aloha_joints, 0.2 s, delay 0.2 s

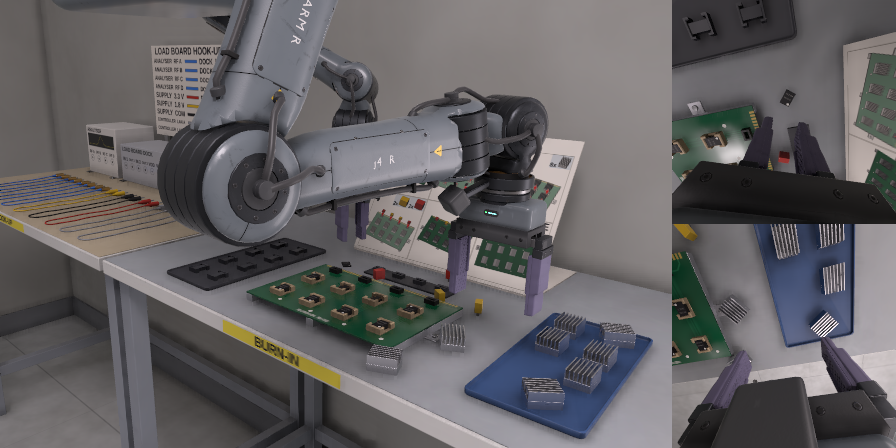R joints -31 -3 8 130 13 -99 -21, 247 -304 123, 0 0 -100, 0 -100 0, 94. L joints 71 20 -110 82 -62 -13 39, 448 109 75, 0 0 -100, 92 -38 0, 30. Torso joints 630. Base. Camera -408 -631 403, 71 65 -26, 68 -74 1
[1.246, 0.357, -1.918, 1.433, -1.074, -0.235, 0.675, 0.32, -0.536, -0.047, 0.147, 2.266, 0.219, -1.732, -0.367, 1.00, 0.630, 0.000, 0.000, 0.000]

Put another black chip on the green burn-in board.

[1.256, 0.346, -2.026, 1.358, -0.958, -0.173, 0.360, 0.32, -0.536, -0.046, 0.147, 2.268, 0.219, -1.735, -0.366, 1.00, 0.629, 0.000, 0.000, 0.000]
